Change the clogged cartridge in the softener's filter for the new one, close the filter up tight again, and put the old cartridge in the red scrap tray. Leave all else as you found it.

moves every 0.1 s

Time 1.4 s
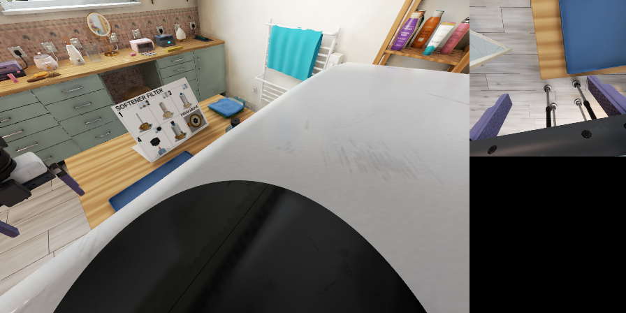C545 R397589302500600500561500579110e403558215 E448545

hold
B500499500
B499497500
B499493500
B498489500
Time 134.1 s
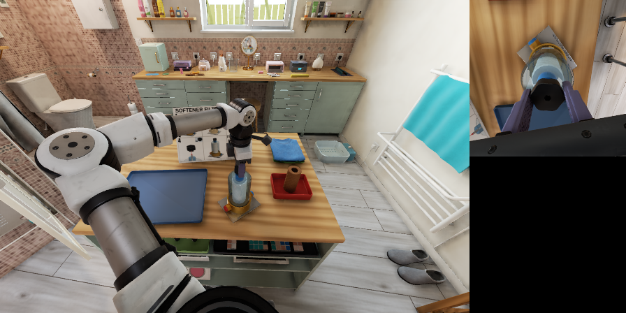C540 R504612369500600500519500402043e436547310 E494540

R500500500500500500490
R500500500500500500490
R500500500500500500490
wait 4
R500500500500505500500
R500500500500513500500
R500500500500526500500
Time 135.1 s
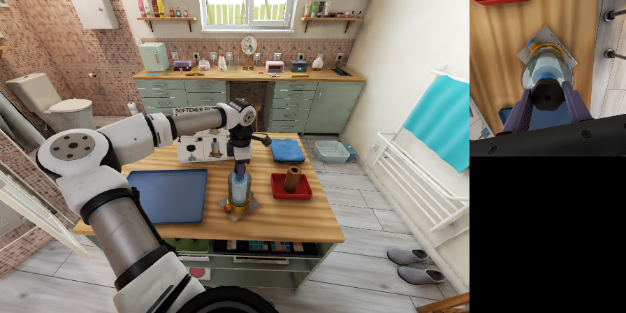C540 R504612369500600500507500400043e436548310 E494540

R500500500500537500500e497514503
R501500500500547500500
R501500500500553500500
R500500500500556500500
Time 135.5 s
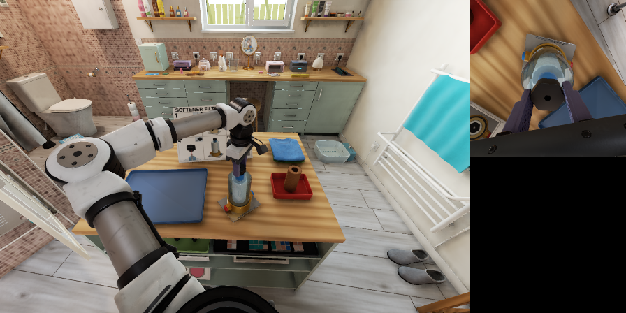C540 R504612369500600500443500418043e435553311 E494540

R500500500500557500500
R500500500500558500500
R500500500500558500500
R500500500500557500500
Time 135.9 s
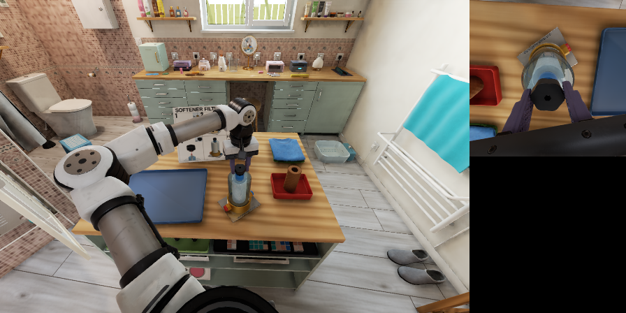C540 R504612369500600500401500485043e434558312 E494540

R500500500500557500500
R500500500500557500500
R500500500500557500500e499514503
R500500500500557500500
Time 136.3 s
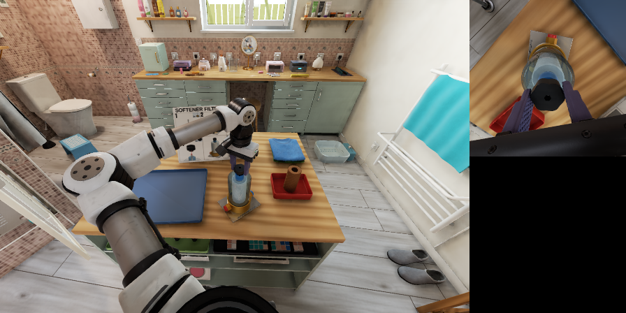C540 R504612369500600500420500560043e434563313 E494540

R500500500500557500500
R500500500500558500500
R500500500500558500500
R499500500500557500500
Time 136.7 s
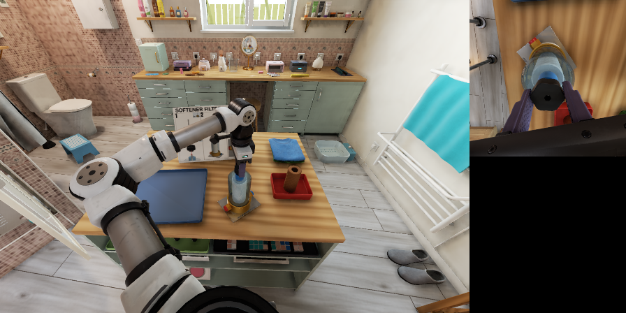C540 R504612370500600500489500599043e434567314 E494540

R499500500500557500500
R500500500500557500500e500496499
R500500500500557500500
R499500500500557500500
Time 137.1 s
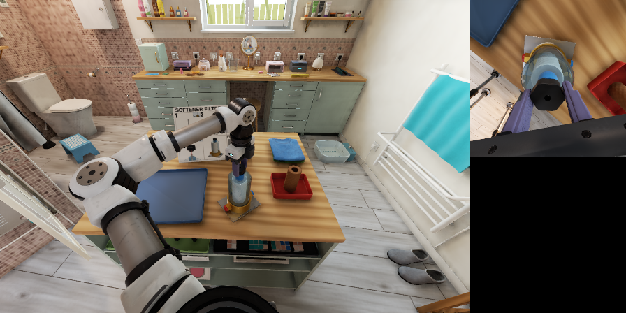C540 R504612369500600500555500583043e434567314 E494540

R499500500500558500500
R499500500500558500500
R500500501500556500500e500494499
R500500501500551500500e500487498
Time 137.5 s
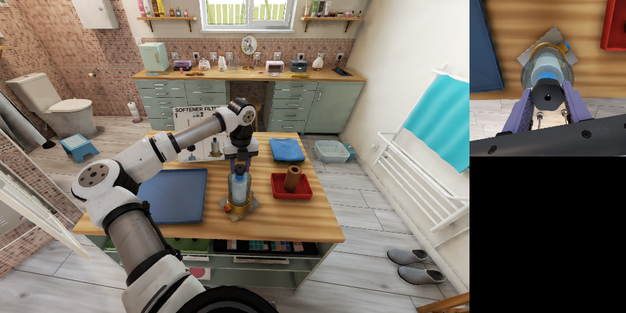C540 R504612369500600500600500509043e434569315 E494540

R500500501500545500500
R500500501500533500500
R500500501500521500500
hold
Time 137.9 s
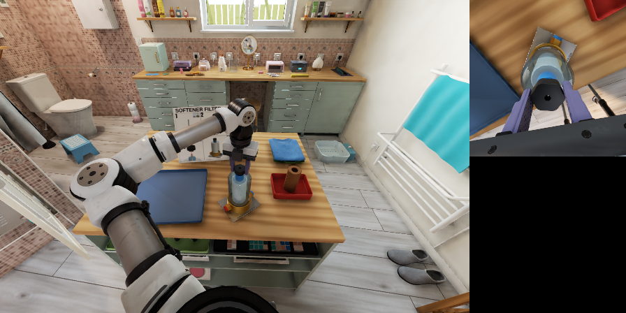C540 R504613369500600500595500470043e434568314 E494540

R500500501500503500500
hold
hold
R500500501500500500514
R500500501500500500512
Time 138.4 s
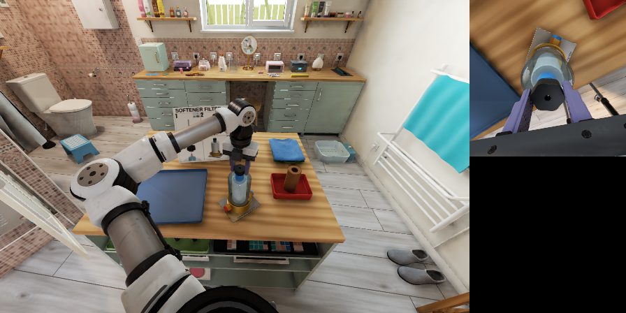C540 R504613369500600500594500466043e434568314 E494540

hold
R500500501500499500500
hold
hold
R500500500500499500500
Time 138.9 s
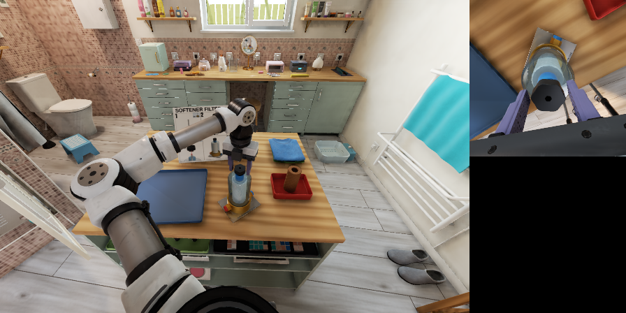C540 R504613369500600500594500467055e434568314 E494540

R500500500500493500500
R500500500500484500500
R500500499500469500500
R500500499500457500500
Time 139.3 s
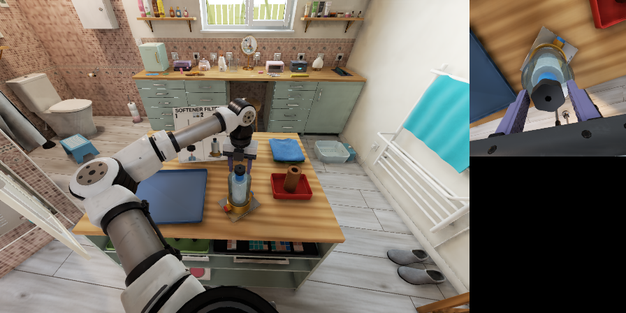C540 R504613369500600500598500482055e434567314 E494540

R500500500500449500500
R500500500500446500500
R500500500500445500500
R500500500500445500500
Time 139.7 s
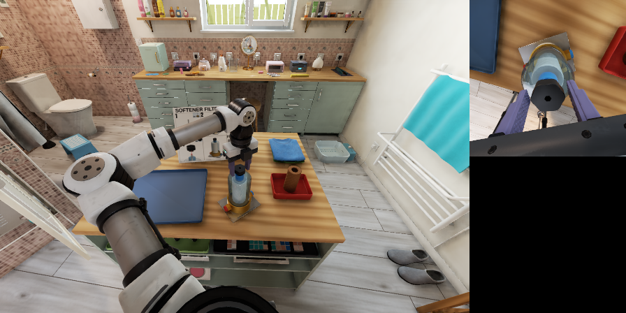C540 R504613369500600500586500551055e434563313 E494540

R500499500500445500500
R500499500500445500500
R500500500500445500500
R500500500500445500500
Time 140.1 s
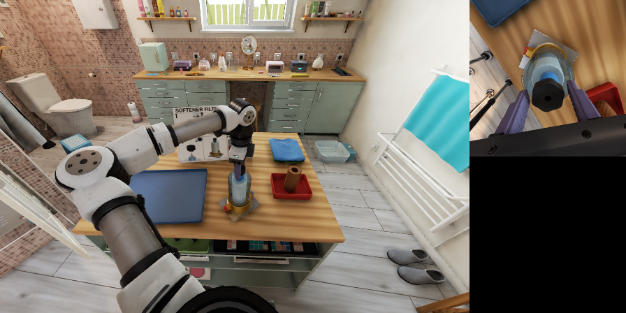C540 R504612370500600500526501597055e434558312 E494540

R500500500501445500500
R500500500501445500500
R500500500500445500500
R500500500500445499500
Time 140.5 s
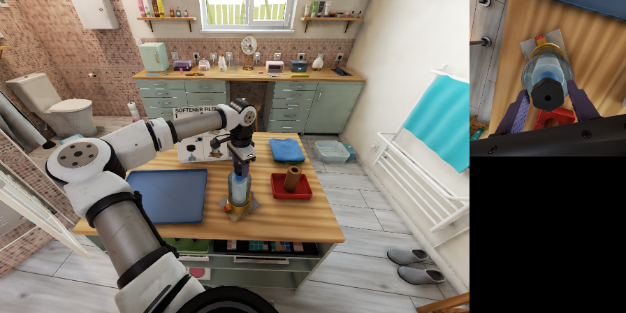C540 R504613370500600500443500582055e435552311 E494540

R500500500500445500500
R500500500500445500500e500499499
R500500500500445500500e499503501
R500500500500445500500
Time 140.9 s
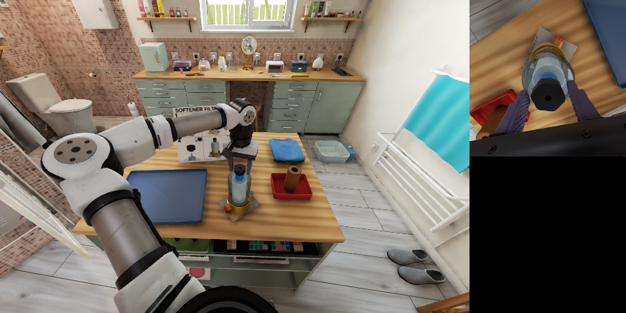C540 R504612369500600500404500528055e435550311 E494540

R500499500500445500500e500500500
R500500500500445500500e499503500
R500501500500445500500
R500500501500445501500e500500500
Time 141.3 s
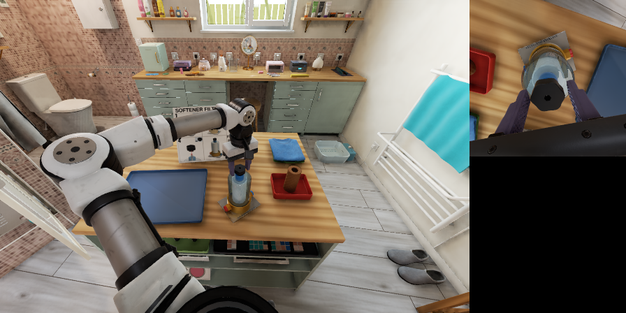C540 R504613369500600500417500444055e436549310 E494540

R500499500500445500500e499503501
R500500500500446500500e499501500
R499500500500447500500e499503500
R500501499500451500500
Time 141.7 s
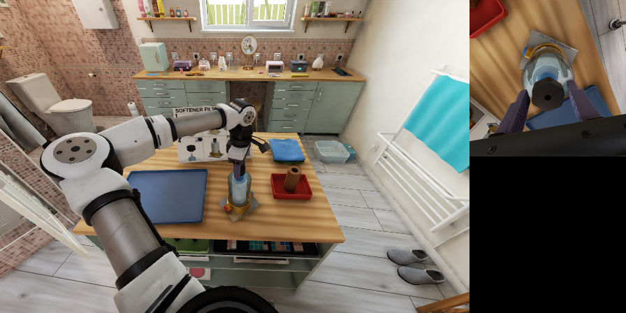C540 R504613369500600500478500402055e435550311 E494540

R500500500500462500500
R500499500500475500500e502495500
R501500500500487500500
hold
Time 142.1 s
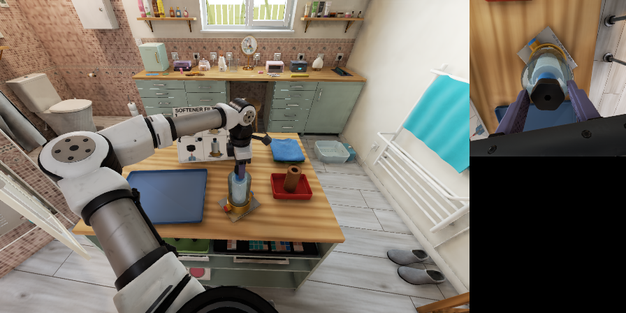C540 R504612369500600500518500402055e436549310 E494540

hold
R500500500500501500460
R500500500500500500460
R500500500500500500460
hold
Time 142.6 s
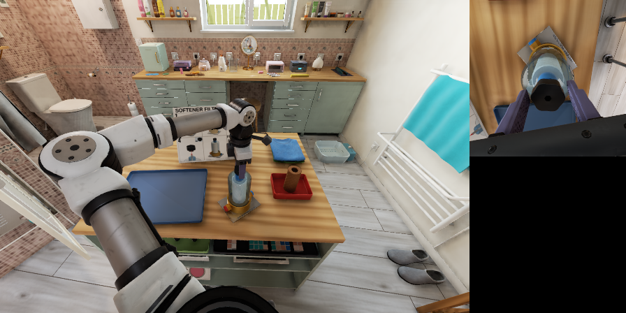C540 R504613369500600500519500402055e436549310 E494540

hold
R500500500500500500460
R500500500500500500490
R500500500500500500490
R500500500500500500490
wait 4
R500500500500506500500
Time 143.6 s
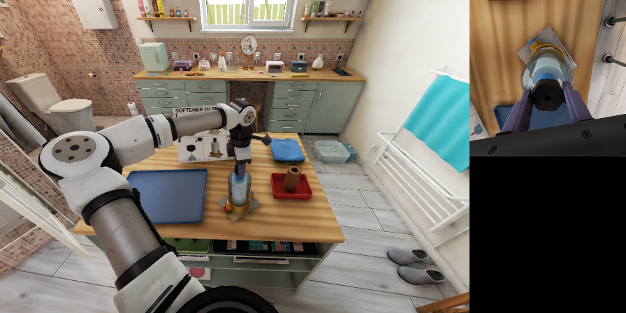C540 R504613369500600500518500402043e436549310 E494540

R499500500500513500500
R499500500500525500500
R499500500500536500500
R500500500500547500500
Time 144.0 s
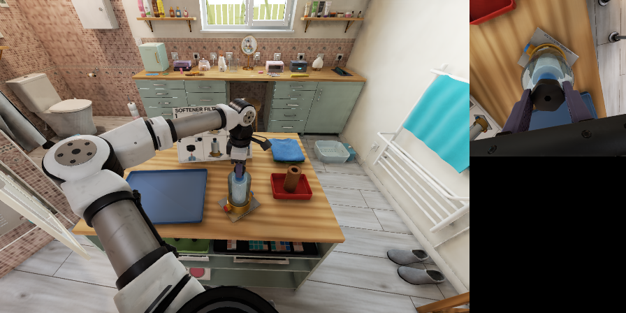C540 R504613369500600500478500402043e435551311 E494540

R500500500500554500500
R500500500500557500500
R500500500500557500500
R500500500500557500500e498516504
